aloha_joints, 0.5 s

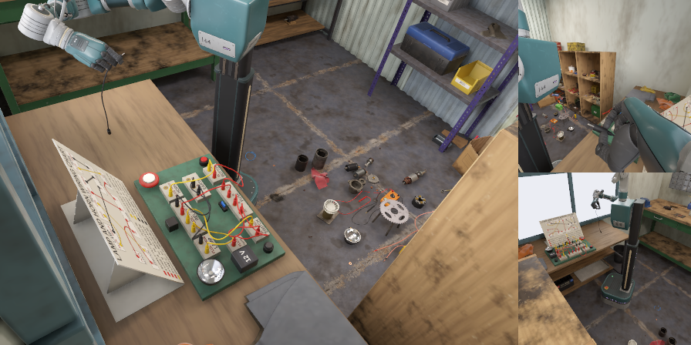R joints 49 66 -39 106 -40 90 151, 358 -173 1114, -57 32 -75, 20 95 25, 0, tips 19 35 106, 19 56 107, 7 45 63, -10 43 56, -22 42 51. Torso joints 726. Base. Camera 1112 546 1791, -64 -19 -74, -43 89 14
[0.861, 1.151, -0.673, 1.845, -0.698, 1.575, 2.643, 0.00, 0.019, 0.035, 0.106, 0.019, 0.056, 0.107, 0.007, 0.045, 0.063, -0.010, 0.043, 0.056, -0.022, 0.042, 0.051, 0.726, 0.000, 0.000, 0.000]

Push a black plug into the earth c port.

[1.144, 0.900, -0.835, 1.821, -0.750, 1.744, 2.782, 0.00, 0.019, 0.043, 0.102, 0.020, 0.048, 0.104, 0.007, 0.045, 0.063, -0.010, 0.043, 0.056, -0.021, 0.041, 0.052, 0.727, 0.000, 0.000, 0.000]
